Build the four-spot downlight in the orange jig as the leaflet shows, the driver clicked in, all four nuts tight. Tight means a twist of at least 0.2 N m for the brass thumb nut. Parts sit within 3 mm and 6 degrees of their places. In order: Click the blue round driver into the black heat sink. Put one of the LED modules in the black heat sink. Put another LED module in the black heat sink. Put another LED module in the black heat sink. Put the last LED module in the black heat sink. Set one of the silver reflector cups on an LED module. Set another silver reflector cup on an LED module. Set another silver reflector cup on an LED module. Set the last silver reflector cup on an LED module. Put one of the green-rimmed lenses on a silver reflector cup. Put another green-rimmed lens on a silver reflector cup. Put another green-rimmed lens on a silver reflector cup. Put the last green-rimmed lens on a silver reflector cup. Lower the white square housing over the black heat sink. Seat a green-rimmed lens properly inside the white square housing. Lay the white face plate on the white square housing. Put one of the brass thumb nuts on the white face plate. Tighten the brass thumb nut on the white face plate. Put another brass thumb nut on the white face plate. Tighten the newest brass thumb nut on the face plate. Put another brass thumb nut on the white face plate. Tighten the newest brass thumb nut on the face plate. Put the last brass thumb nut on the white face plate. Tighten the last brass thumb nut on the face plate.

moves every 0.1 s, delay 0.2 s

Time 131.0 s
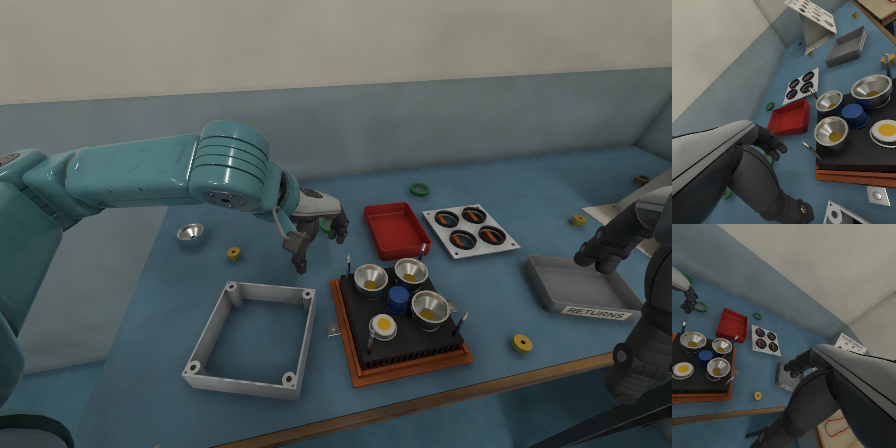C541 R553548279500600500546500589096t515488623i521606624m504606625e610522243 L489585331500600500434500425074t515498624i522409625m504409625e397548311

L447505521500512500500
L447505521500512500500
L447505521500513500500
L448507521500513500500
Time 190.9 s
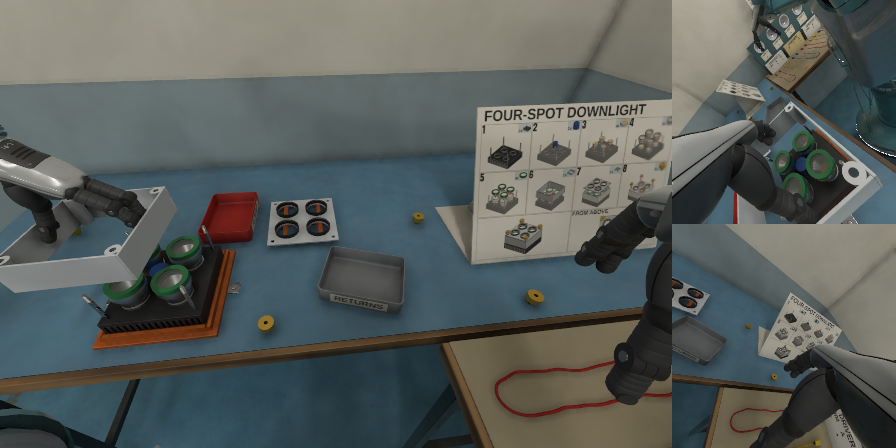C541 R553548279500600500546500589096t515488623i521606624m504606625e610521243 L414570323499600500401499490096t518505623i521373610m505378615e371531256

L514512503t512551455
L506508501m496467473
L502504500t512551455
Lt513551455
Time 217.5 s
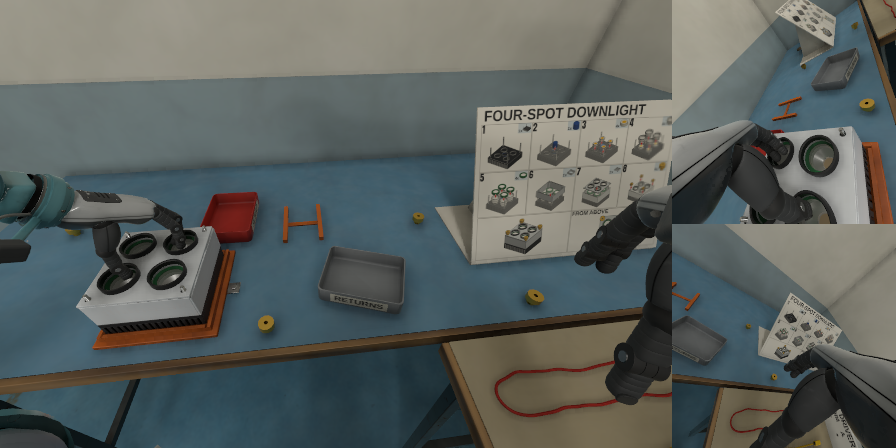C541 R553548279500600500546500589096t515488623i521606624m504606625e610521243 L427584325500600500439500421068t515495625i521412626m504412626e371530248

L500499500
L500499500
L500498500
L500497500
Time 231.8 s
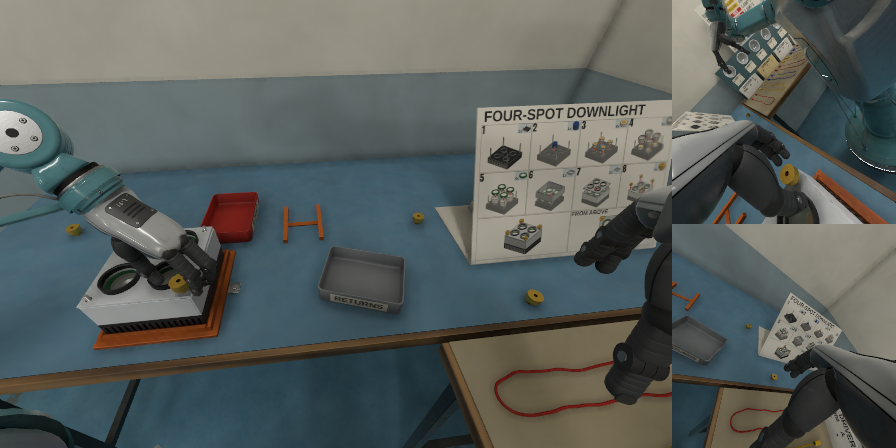C541 R553548279500600500546500589096t515488623i521606624m504606625e610521243 L445581310500600500402500519050t515486624i521421626m504421625e372534267

L516500504
L515500508
L516500507
L517499502
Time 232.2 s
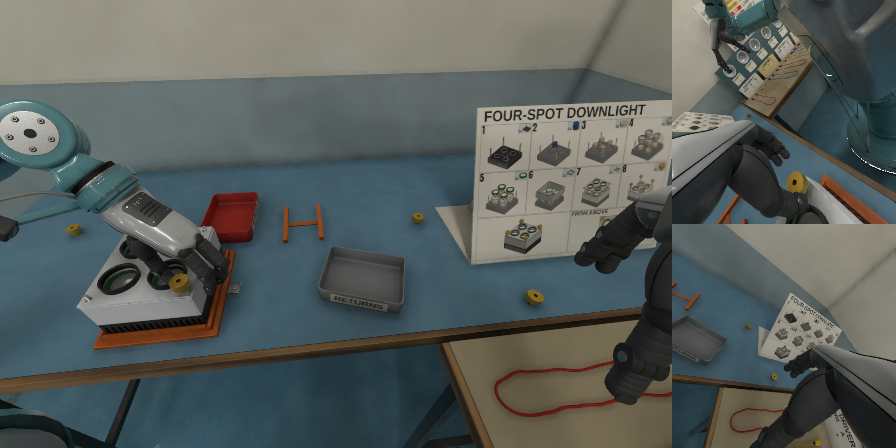C541 R553548279500600500546500589096t515488623i521606624m504606625e610521243 L450581311500600500402500519052t515488624i521421626m504421625e373534272

L517499495t501494500
L514500488t503493500
L507500484t504492500
L499500482t506495500
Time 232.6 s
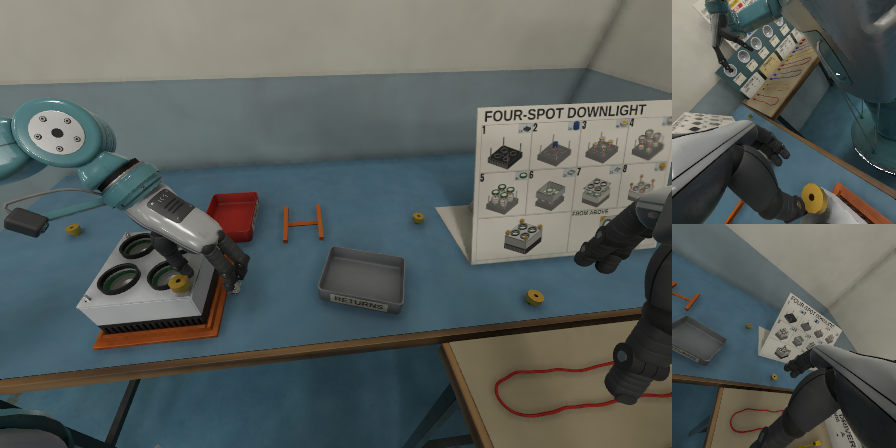C541 R553548279500600500546500589096t515488623i521606624m504606625e610521243 L457581311500600500402500519051t511487624i521421626m504421625e375536279

L491500485t506498500
L486500490t505502501
L484500498t501504501
L484501505t499505501e497500488
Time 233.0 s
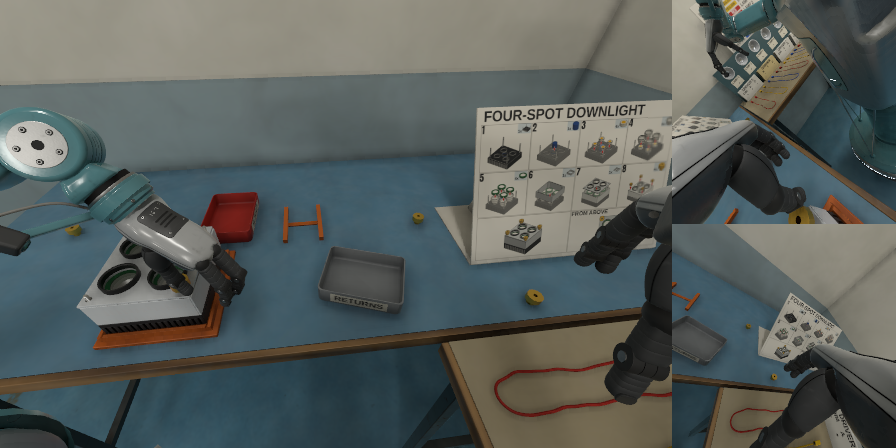C541 R553548279500600500546500589096t515488623i521606624m504606625e610521243 L455581306500600500402500519044t517480624i521421626m504421625e374535275

L488501511t497505500e499503498
L492500516t495506500
L500500517
L508500515t492503499
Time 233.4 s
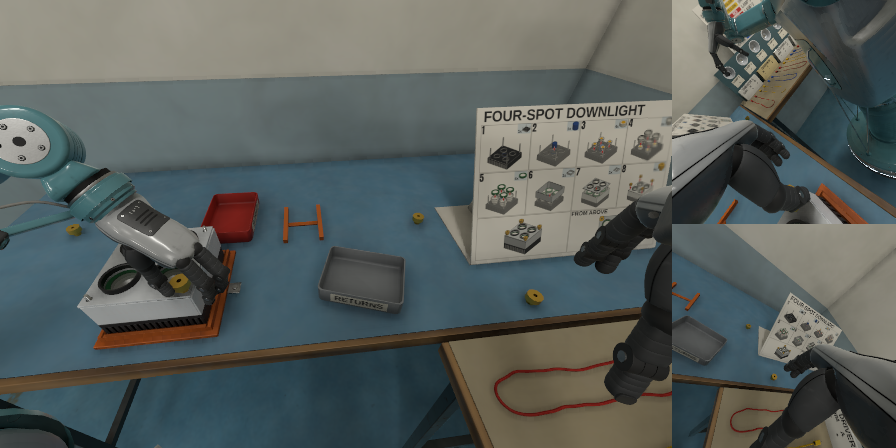C541 R553548280500600500546500589096t515488623i521606624m504606625e610522243 L450581308500600500402500519048t520484625i521421626m504421625e373534270

L515500509t493499499
L518501502t496497499
L517501495t499495500
L513500489t502494500
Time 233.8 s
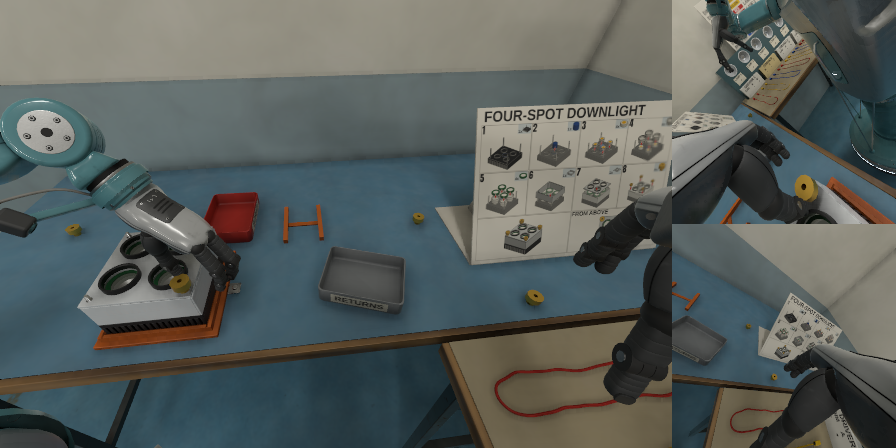C541 R553549279500600500546500589096t515488623i521606624m504606625e610522243 L453581312500600500402500519055t511491624i521421626m504421625e374536275

L506500485t504495501
L499500483t507496501
L491500485t508498501
L485501490t508502501
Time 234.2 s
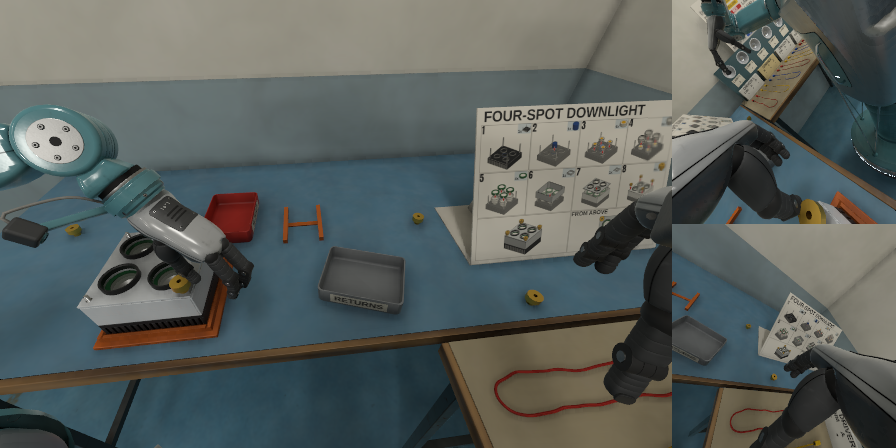C541 R553549279500600500546500589096t515488623i521606624m504606625e610522243 L457582308500600500402500519048t508484624i521421626m504421625e375536278

L482501498t506505500
L483500505t504507500
L487500511t501506500
L493500514t499505500
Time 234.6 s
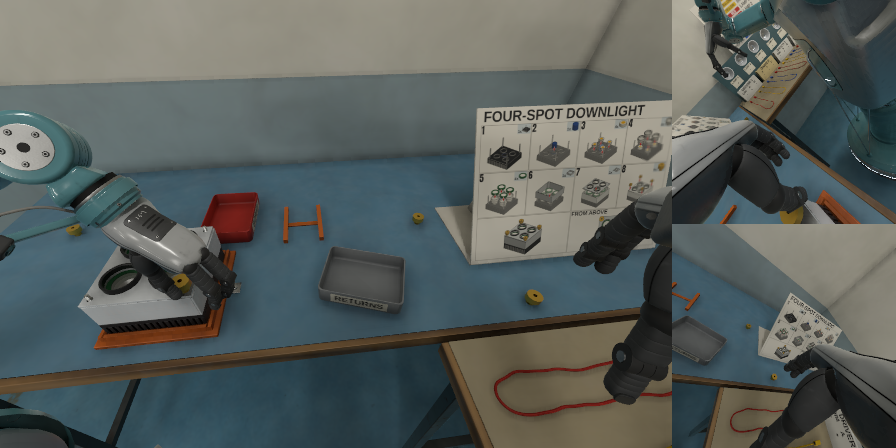C541 R553549280500600500546500589096t515488623i521606624m504606625e610522243 L451582306500600500402500519047t519483624i521421626m504421625e373534269

L501501515t497503500
L508500513
L513500508t496499500
L517500502t496496500
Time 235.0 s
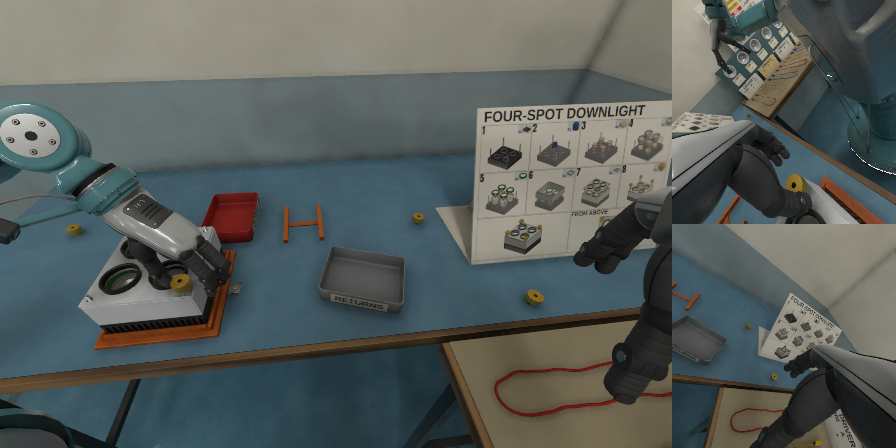C541 R553549279500600500546500589096t515488623i521606624m504606625e610522243 L450582311500600500402500519054t518490624i521421626m504421625e373534272

L517500495t497492500
L515500489t500490500
L508500484t504489500
L500500482t507490500
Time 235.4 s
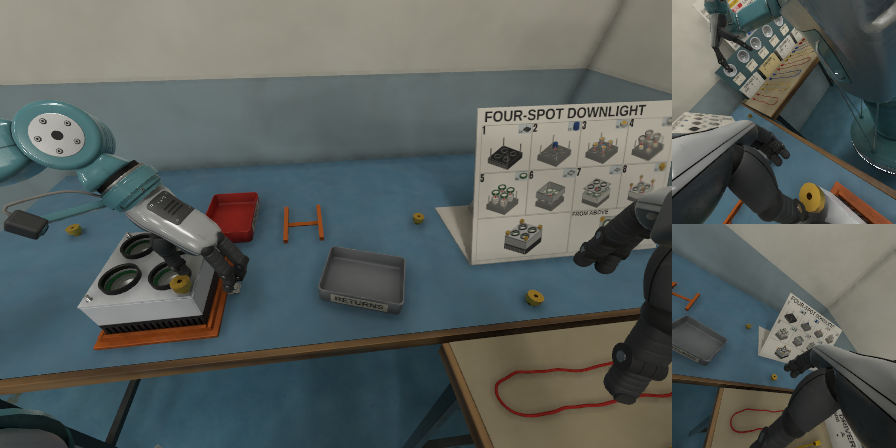C541 R553549279500600500546500589096t515488623i521606624m504606625e610522243 L456582311500600500402500519056t510492624i521421626m504421625e375536278

L492500484t508495501
L486500490t508500501e495498480
L484500497t506504501e495501482
L484500504t503507501e497499487
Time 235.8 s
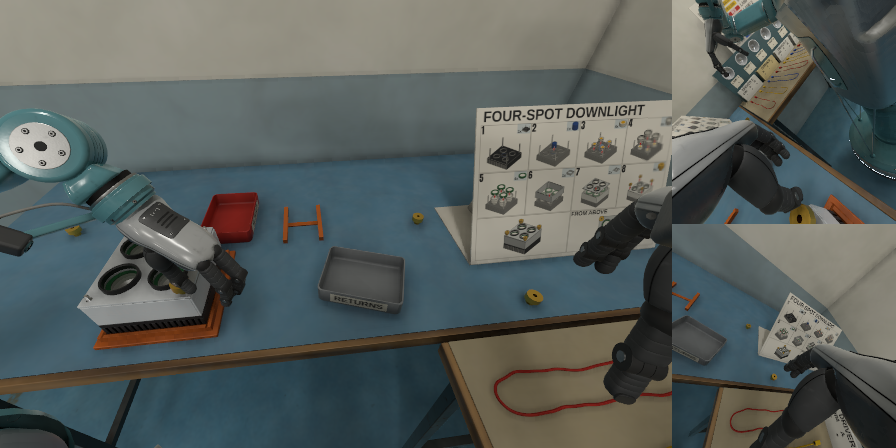C541 R553549279500600500546500589096t515488623i521606624m504606625e610522243 L455581306500600500402500519041t515477624i521421626m504421625e373535273

L487501511t500509501e499499496
L492501515t497510501
L500501516t494509500
L507500514t492505500
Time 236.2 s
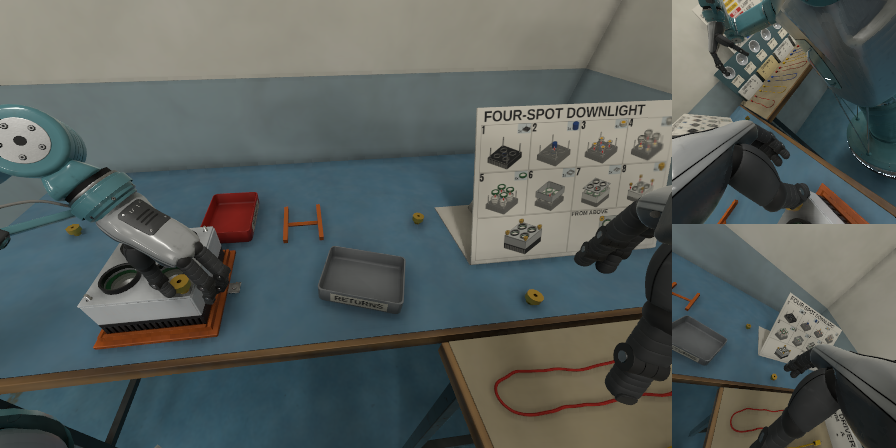C541 R553548279500600500546500589096t515488623i521606624m504606625e610522243 L450581308500600500402500519046t522482625i521421626m504421625e373535270

L513499509t492501499
L517499502t493497499
L517500495t497495499
L514500489t500492500
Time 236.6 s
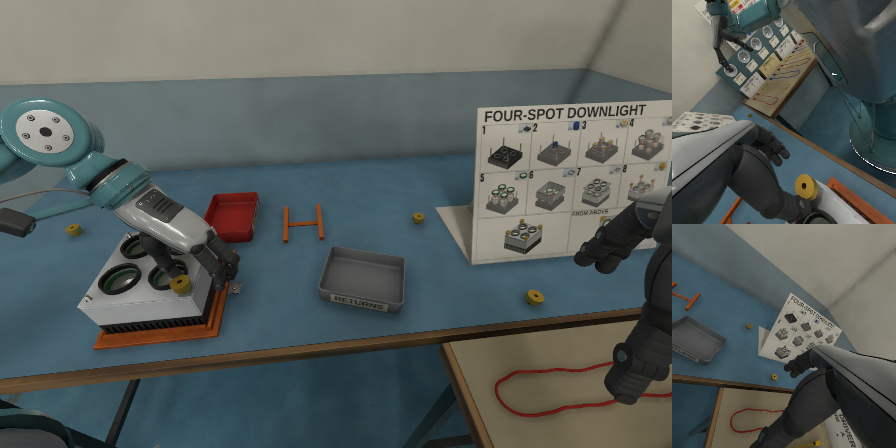C541 R553548279500600500546500589096t515488623i521606624m504606625e610521243 L453581312500600500402500519057t514493624i521421626m504421625e374536275

L507500484t503491500
L500500482t506492501
L491500485t508496501
L485500490t508500501
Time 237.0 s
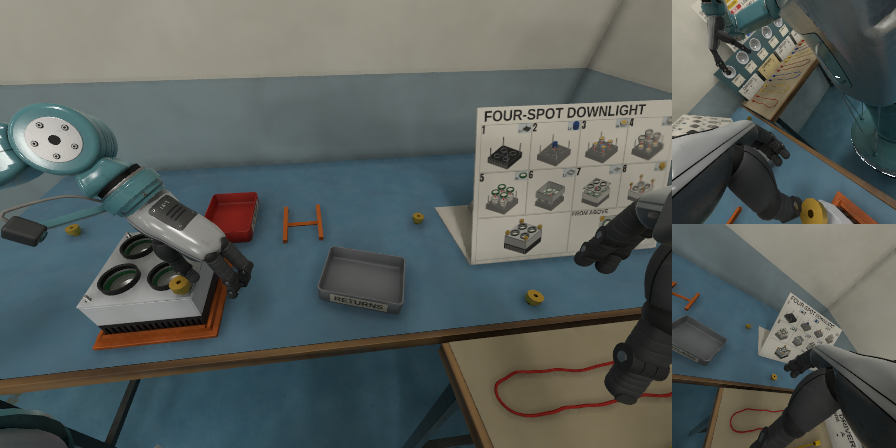C541 R553548279500600500546500589096t515488623i521606624m504606625e610521243 L457581308500600500402500519049t508485623i521421626m504421625e375536278

L482501497t507504501
L482502504t504507501
L485501511t501510501
L491501515t497510500
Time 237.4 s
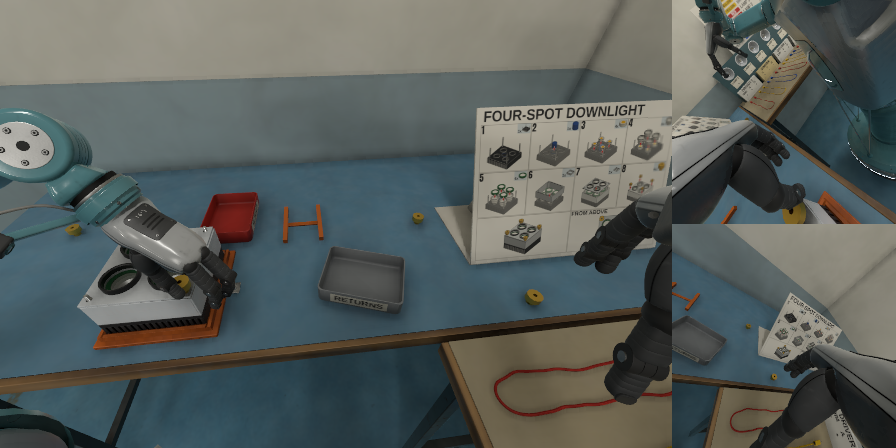C541 R553548279500600500546500589096t515488623i521606624m504606625e610522243 L452581305500600500402500519041t519477624i521421626m504421625e373534271

L500501516t495508500
L508501514t494505500
L514500509t495502500
L517499503t496498500
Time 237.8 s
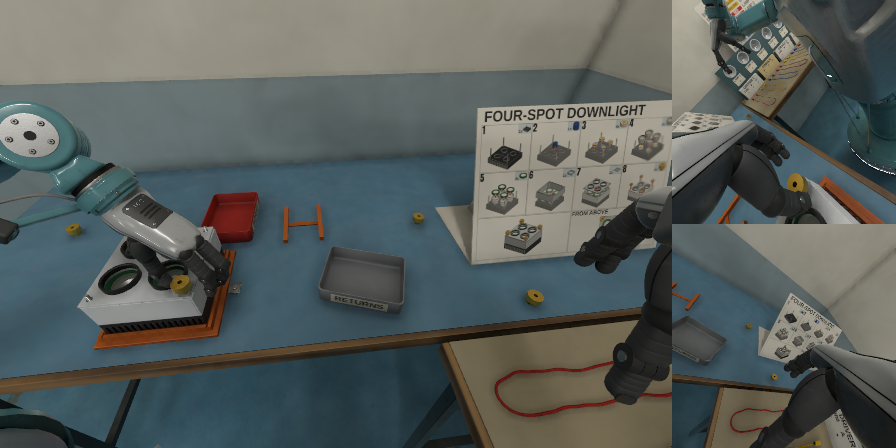C541 R553548279500600500546500589096t515488623i521606624m504606625e610522243 L450582311500600500402500519054t518490624i521421626m504421625e373534271

L516499495t498496500
L513500488t501494500
L506500485t503494500
L499500483t506493500
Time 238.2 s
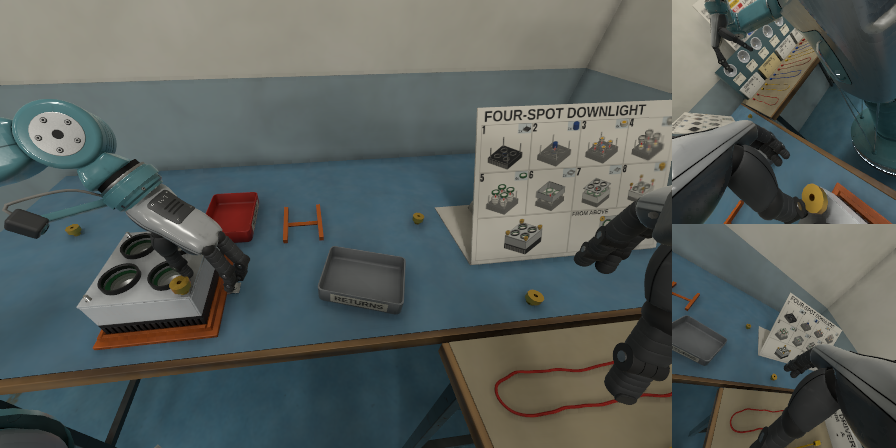C541 R553548279500600500546500589096t515488623i521606624m504606625e610521243 L457581311500600500402500519055t509491624i521421626m504421625e375536278

L491500485t509496500
L485501489t510501501
L482501497t508505501e495499481
L481502504t504508501
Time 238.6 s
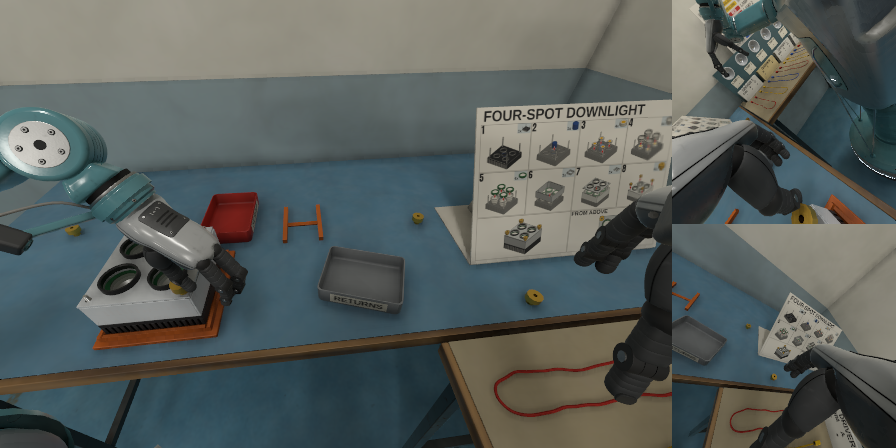C541 R553548279500600500546500589096t515488623i521606624m504606625e610521243 L455581306500600500402500519043t513479623i521421626m504421625e374535275

L482501510t501509501
L483500513t497509501
L486499511t496504500
L490499507t496500500
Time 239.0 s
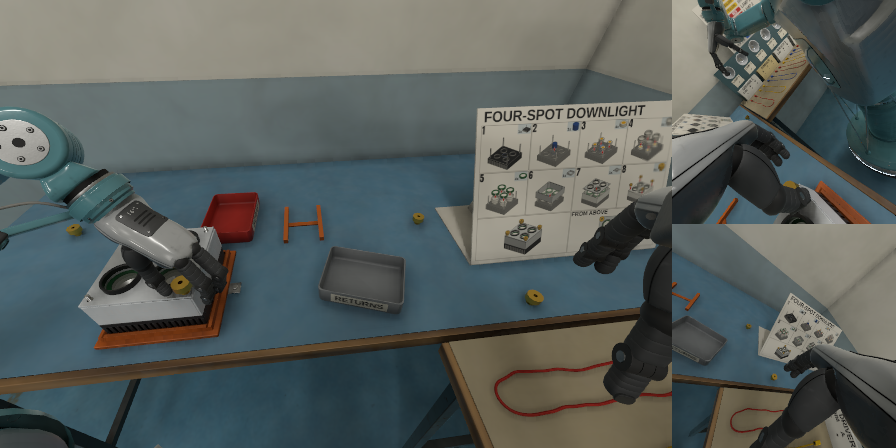C541 R553549279500600500546500589096t515488623i521606624m504606625e610522243 L448582309500600500402500519050t520486625i521421626m504421625e372534268

L494500503t497498500
hold
hold
hold
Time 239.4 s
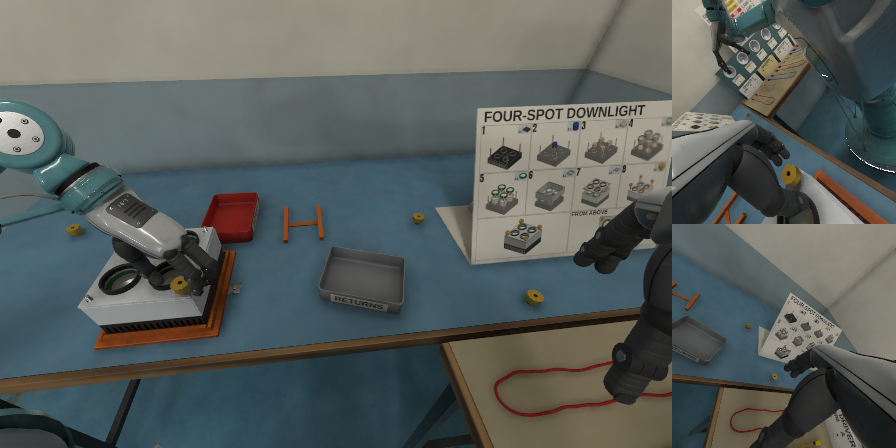C541 R553549280500600500546500589096t515488623i521606624m504606625e610522243 L445582310500600500402500519051t516487625i521421626m504421625e372534268

L508500499
L515500498
L517500503
L515500508
L516500508
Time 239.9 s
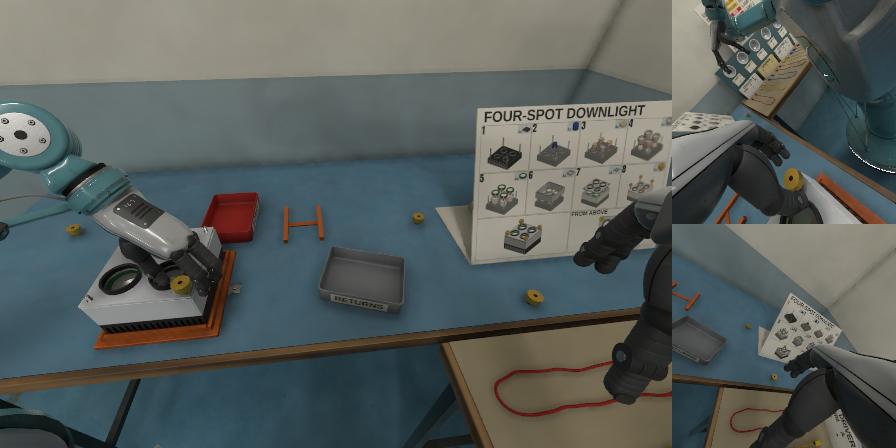C541 R553549280500600500546500589096t515488623i521606624m504606625e610522243 L448582310500600500402500519050t515486625i521421626m504421625e373535270

L518500502t499495500
L517500495t500493500
L514499488t502492500
L506499484t504492499
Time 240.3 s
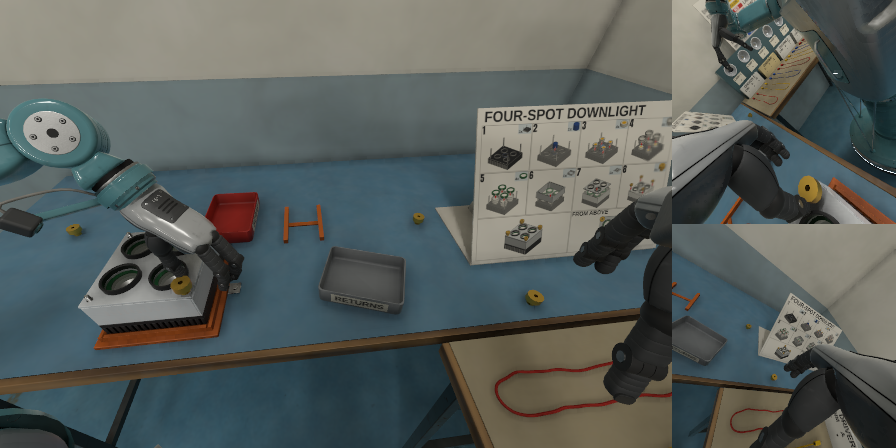C541 R553549279500600500546500589096t515488623i521606624m504606625e610522243 L454582313500600500402500519055t513491625i521421626m504421625e375536277

L499500483t505495499
L491501486t505499500
L486500492t502502500
L484500498t501505501
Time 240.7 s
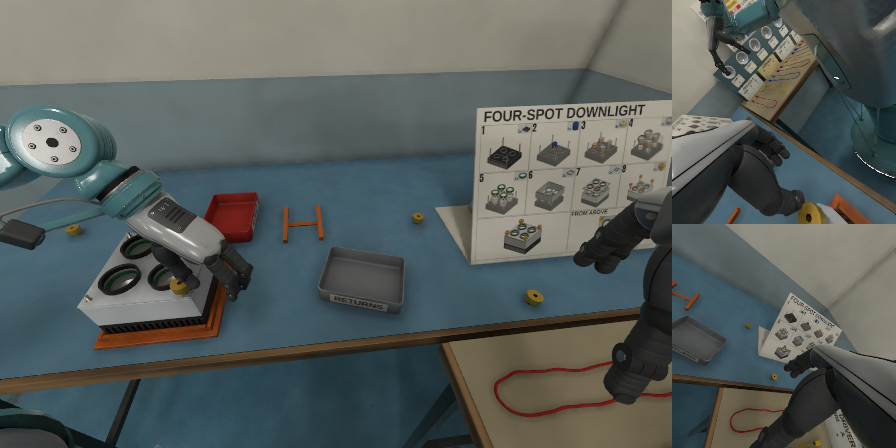C541 R553549280500600500546500589096t515488623i521606624m504606625e610522243 L457582307500600500402500519046t515482624i521421626m504421625e374535275

L483500504t500508501
L485500511t498510501
L489500517t495510501
L499500519t494507500
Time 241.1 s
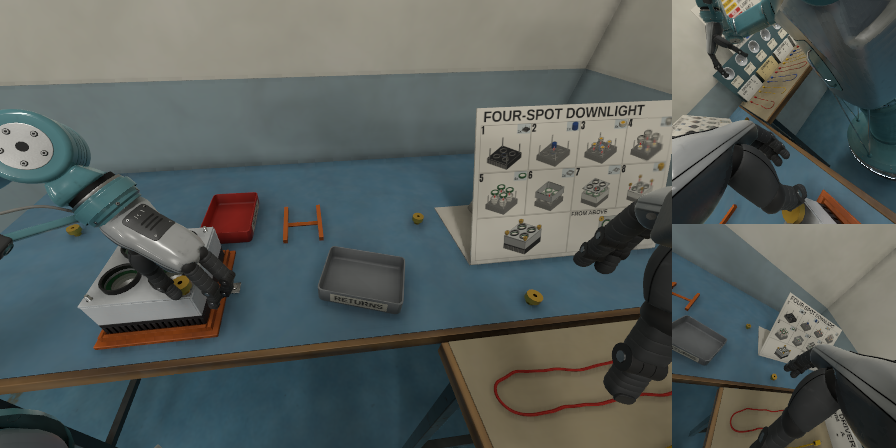C541 R553549280500600500546500589096t515488623i521606624m504606625e610522243 L451581306500600500402500519043t519479624i521421626m504421625e372534270

L508500516
L514500510t499498500
L517500503
L517500494t501496500
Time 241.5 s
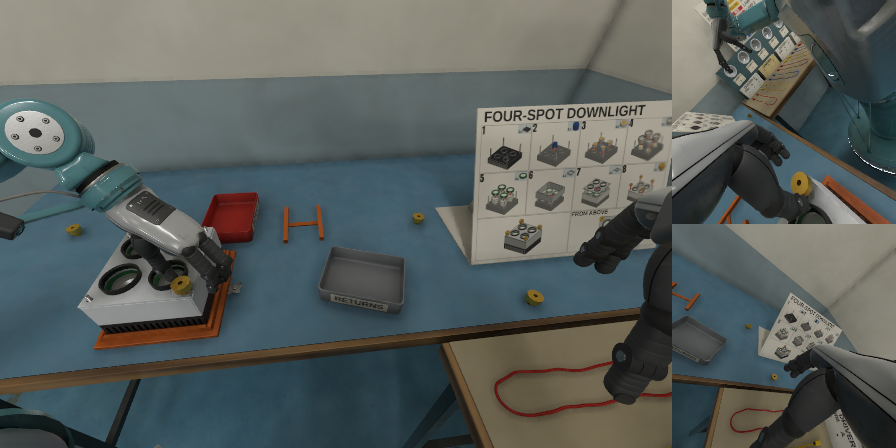C541 R553549279500600500546500589096t515488623i521606624m504606625e610522243 L450581312500600500402500519053t514489624i521421626m504421625e374535274

L514500487
L507500483t503496500
L498500481t505498500e497499487
L490501483t507500500e494498479
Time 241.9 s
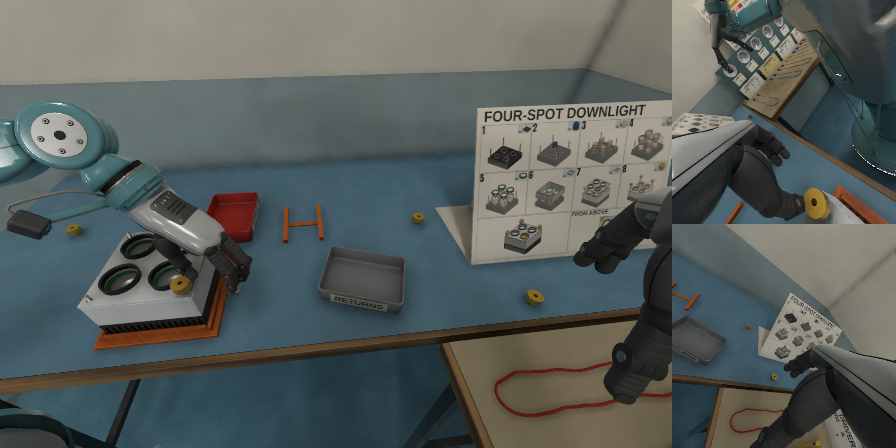C541 R553549279500600500546500589096t515488623i521606624m504606625e610522243 L457581311500600500402500519050t511486624i521421626m504421625e375536279

L484501487t509502501
L481501497t505504501
L481501505t501504500
L484501511t498502500
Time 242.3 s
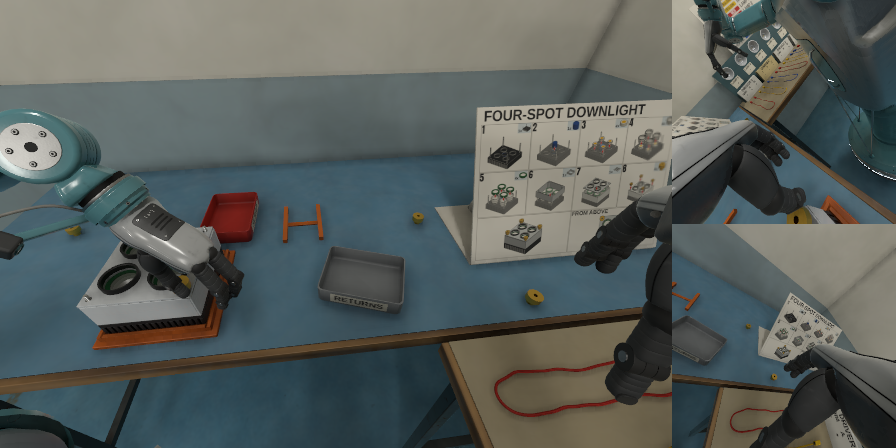C541 R553548279500600500546500589096t515488623i521606624m504606625e610521243 L454581305500600500402500519046t517482624i521421626m504421625e373535272

L486500514t497501500
L488499511
L491499507
L495500503
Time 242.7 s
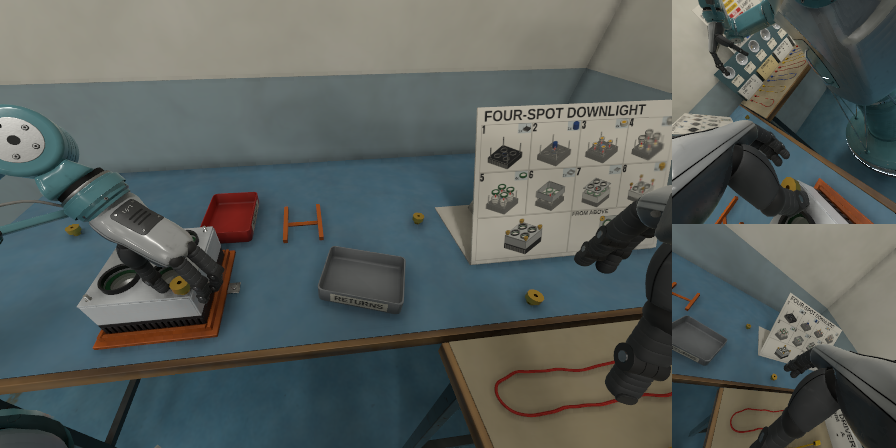C541 R553548279500600500546500589096t515488623i521606624m504606625e610521243 L447581308500600500402500519050t516486624i521421626m504421625e372534268

L498501501
hold
hold
hold
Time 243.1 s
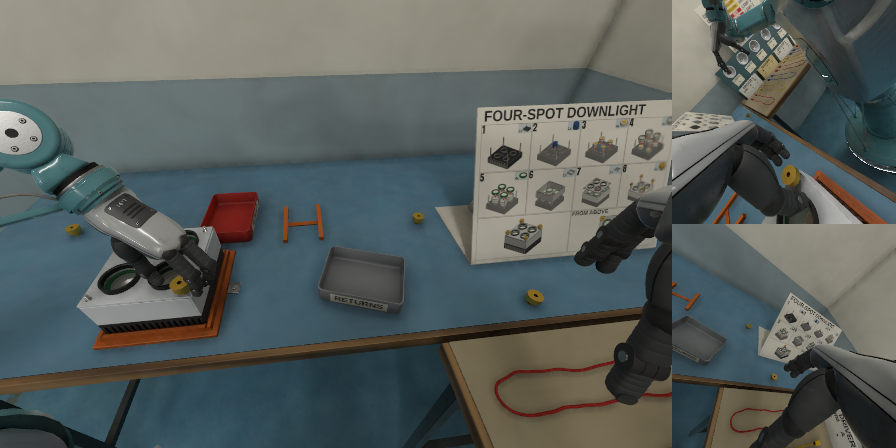C541 R553548279500600500546500589096t515488623i521606624m504606625e610521243 L445581310500600500402500519050t515486625i521421626m504421625e372534267

L499500501500492500500t500499500i500501500
L499499501500485500500t500494499i500504499m500502499
L499498501500482500500t500498500i500503500m500502500
L500499501500483500500t500497500i500502500
L500500501500490500500t500492499i500505500m500504500
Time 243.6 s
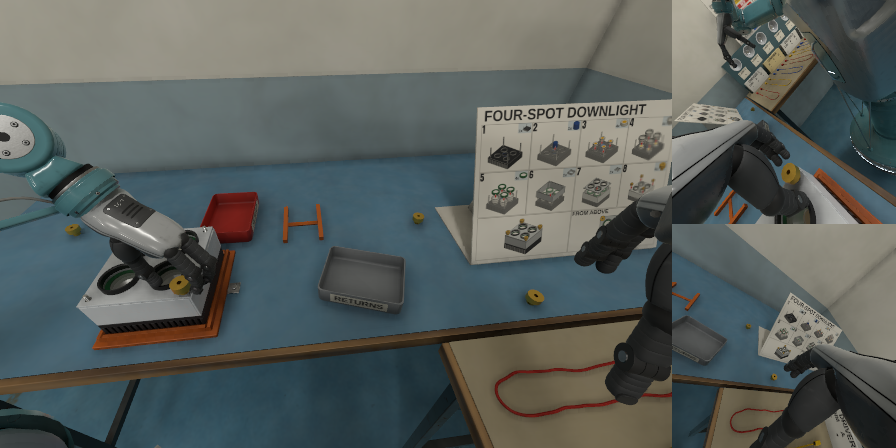C541 R553548279500600500546500589096t515488623i521606624m504606625e610521243 L444581310500600500400500508047t515484624i521422625m504421625e372533264

L500500501500496500500t500499500i500501500m500501500
L500501500m500501500
hold
hold
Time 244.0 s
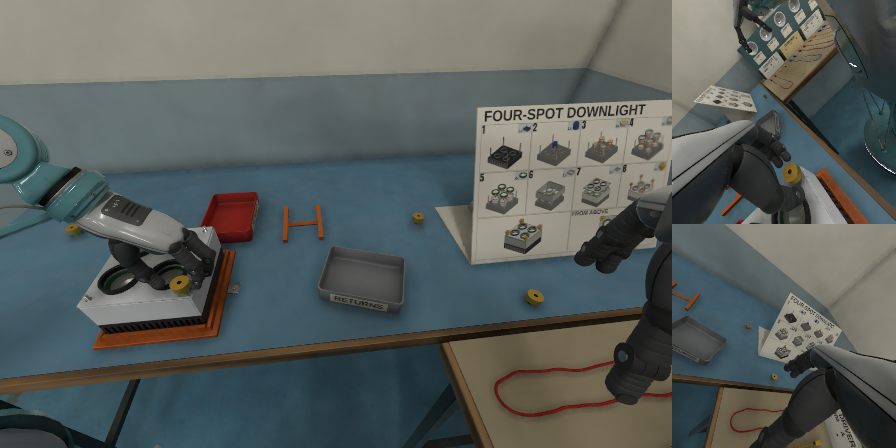C541 R553548279500600500546500589096t515488623i521606624m504606625e610521243 L444581311500600500400500492038t516478624i521426625m504425625e371531260

hold
L501500499t500495500i500505500m500505500
hold
L501501499i500505500m500505500
Lt500496500i500505500m500505500
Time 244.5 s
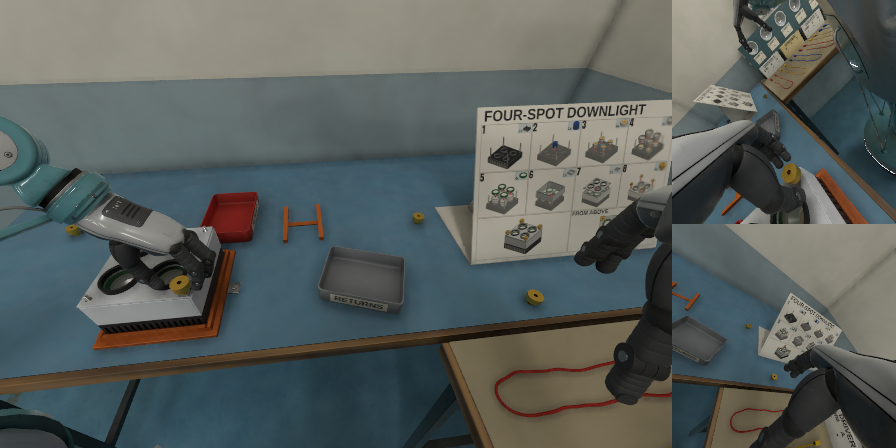C541 R553548279500600500546500589096t515488623i521606624m504606625e610521243 L445581310500600500400500492037t515479624i521427626m504427625e371531260

Lt500496500i500505500m500505500
Lt500496500i500505500m500505500
Lt500496500i500506500m500505500
Lt500496500i500506500m500505500
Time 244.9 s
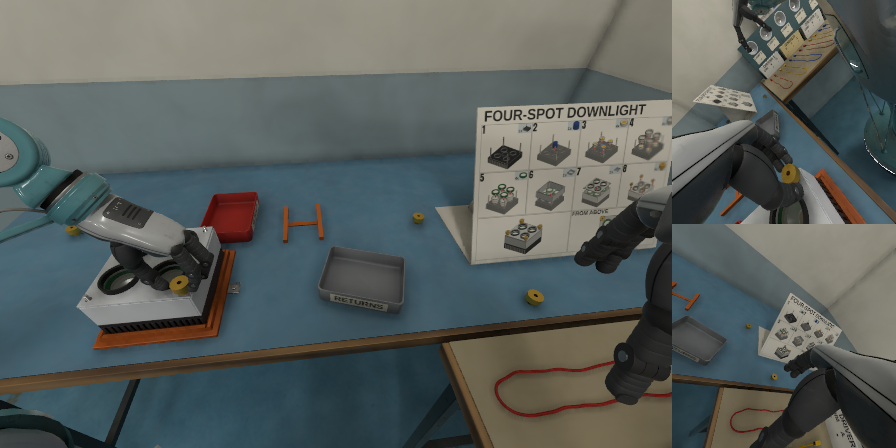C541 R553548279500600500546500589096t515488623i521606624m504606625e610521243 L445582310500600500400500492025t516474624i521434626m504434625e371531260

Lt499496500i500500499m500505500
L500500500500502500500t500499500i500503499m500501500
L499500500500508500500t500491497i500509497m500503498
L499500500500515500500t501483494i499514496m500505497
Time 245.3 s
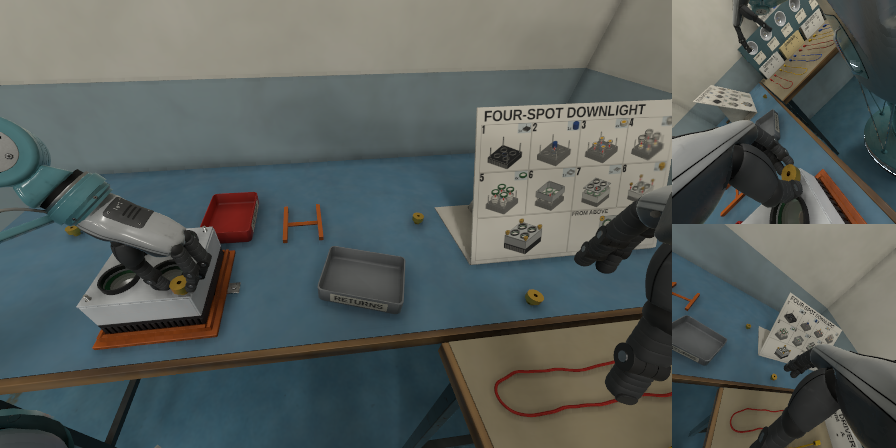C541 R553548279500600500546500589096t515488623i521606624m504606625e610521243 L445582310500600500400500493020t515472625i521435625m504437626e371531261

L500500500500519500500t501484495
L500500500500519500500t501484495i499514496m501505498
L500499500500519500500t500482494i499515495m501505498
L500499500500520500500t499480493i499517494m501506498
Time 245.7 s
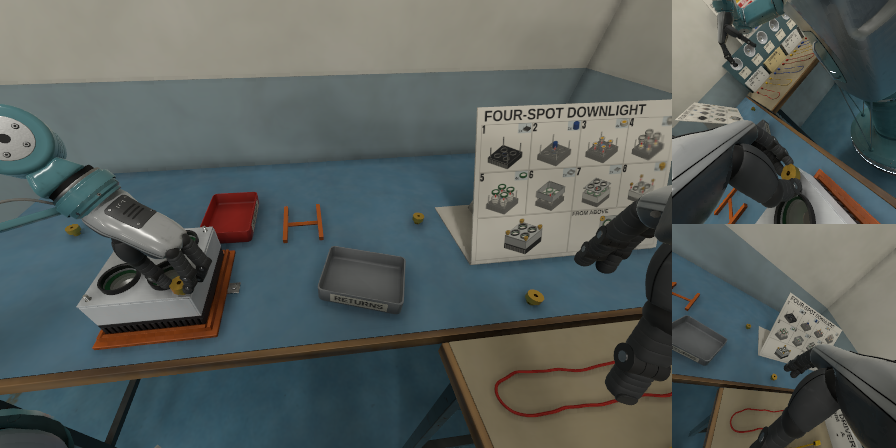C541 R553548279500600500546500589096t515488623i521606624m504606625e610521243 L445582310500600500401500514017t517470624i521436625m504438625e372533265

L500500499500520501500t499479493i499518494
L500500499500519501500
L500500499500519500500
L500500499500520500500
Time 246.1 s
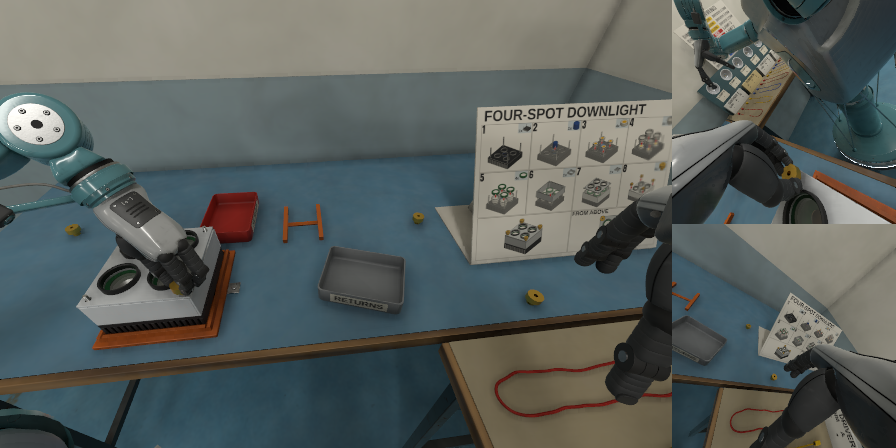C541 R553548279500600500546500589096t515488623i521606624m504606625e610521243 L445581310500600500409500541016t517469624i520436626m504440625e373535273

L500500499500520500500
L500500499500519501500
L499500498500519501500t497479492m500503498
L499500498499520501500
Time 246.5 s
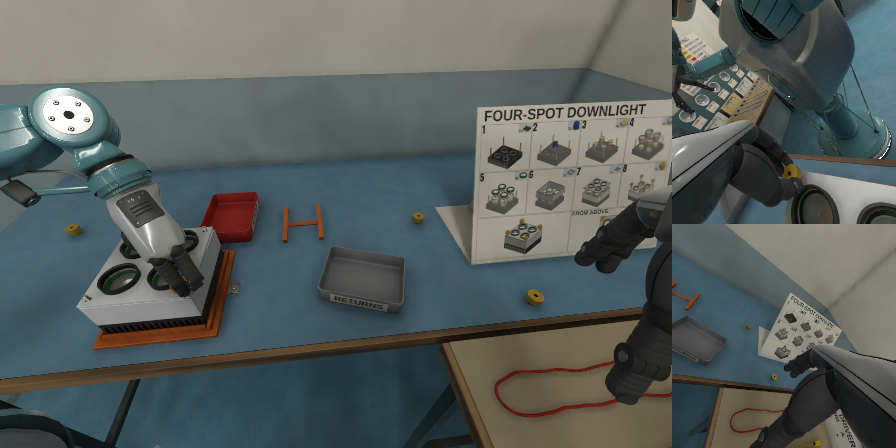C541 R553548279500600500546500589096t515488623i521606624m504606625e610521243 L445581310500600500424500564016t519469624i520436626m504441624e376537281

L499500498499520500500
L499500498500519500500t495479492
L499500498500515501500
L500500499500510501500
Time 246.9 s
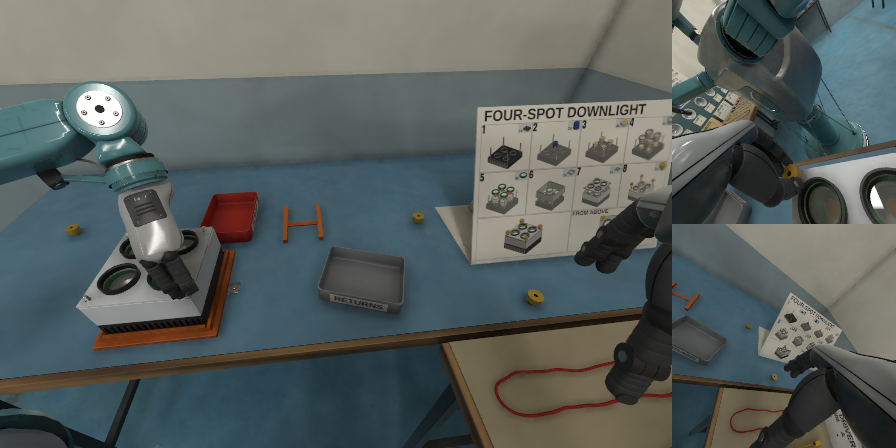C541 R553548279500600500546500589096t515488623i521606624m504606625e610521243 L445581310500600500447500585016t519469624i520437626m503440624e380540290

L500500499500507500500
L500500499500507500500t493480493m501503499
L500500498500507501500
L500500498500507501500
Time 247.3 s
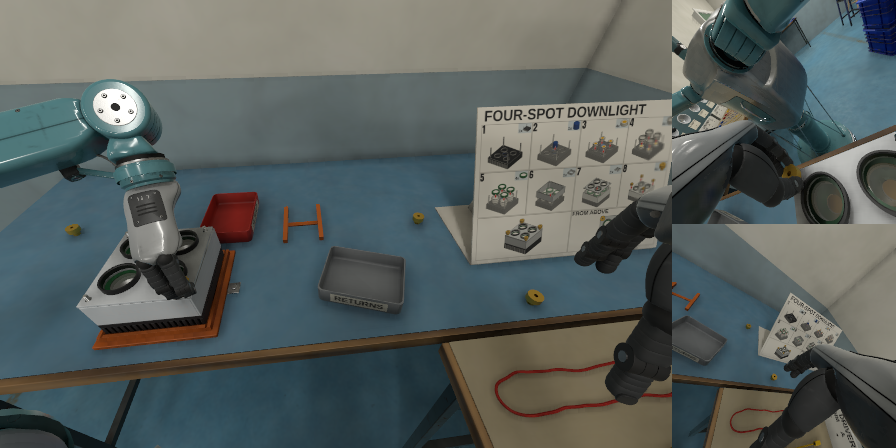C541 R553548279500600500546500589096t515488623i521606624m504606625e610521243 L445581310500600500456500590015t519469624i520437626m503440624e382541293

L500500499500507500500
L499500499500507500500t492479492
L500500499500507500500
L500500499500507501500
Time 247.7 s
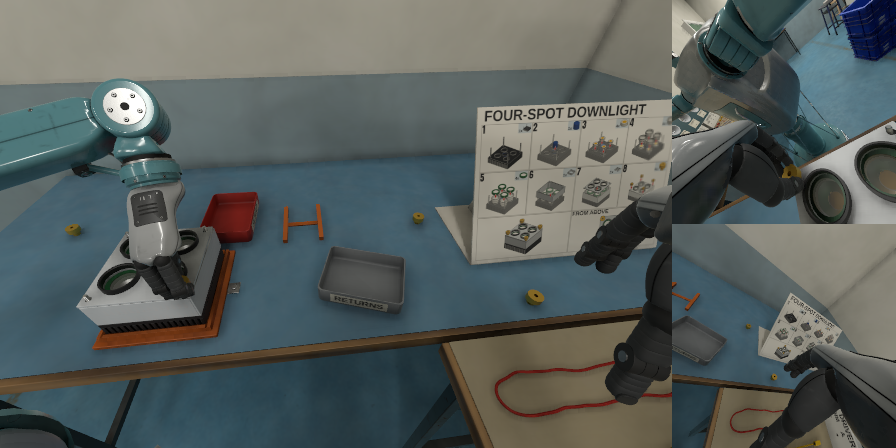C541 R553548279500600500546500589096t515488623i521606624m504606625e610521243 L445581310500600500465500594015t519469624i520437626m503441624e383542295

L502500499500507500500t492479492m501505498
L502500500500508500500
L502500499500512500500
L502500499500515500500
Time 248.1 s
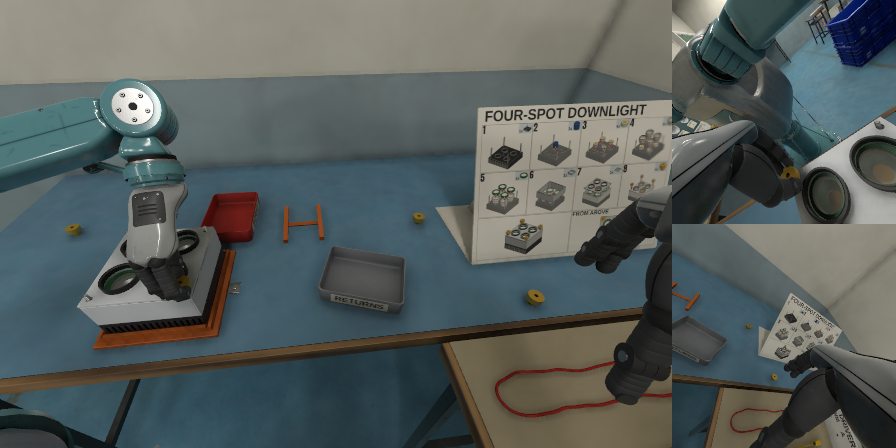C541 R553548279500600500546500589096t515488623i521606624m504606625e610521243 L445581310500600500474500597016t517469624i520439625m504439625e384542297

L503500500500514500500
L503500500500510500500
L503500499500508500500t490479492i501515494
L503500499500507499500
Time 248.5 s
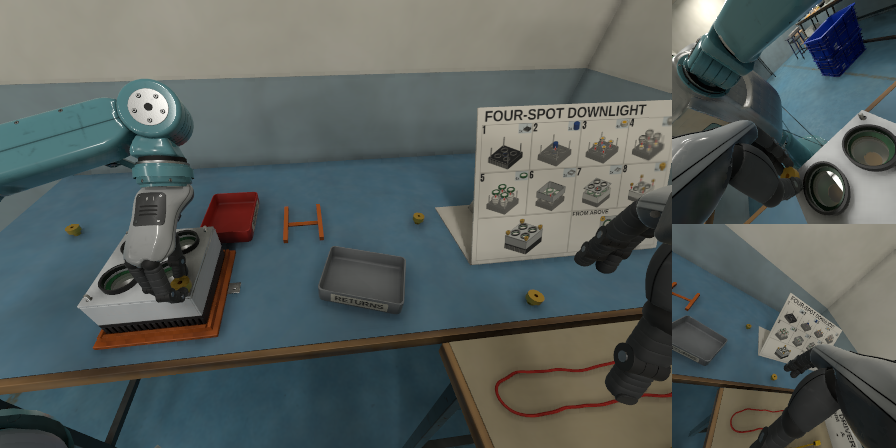C541 R553548279500600500546500589096t515488623i521606624m504606625e610521243 L445581310499600499492500600015t518469624i520439625m504439625e387544301

L503500500500507499500e503498504
L504500499501507500500t489480492i499509497m501506498
L504500499501507500500
L504500499500507499500
